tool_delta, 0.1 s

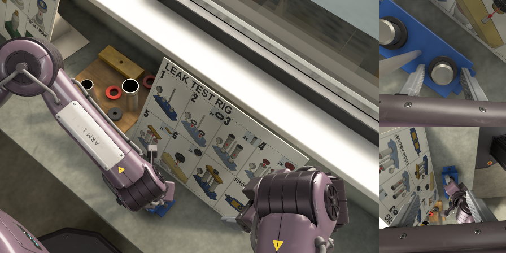R 158 636 161, -26 94 21, -64 0 -77, 75. L -13 924 259, 2 98 21, 99 0 -10, 56. Base. Camera 970, 9 89 44, 100 -10 0

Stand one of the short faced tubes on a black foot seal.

R500500500500500500500 L502500493 B500500500
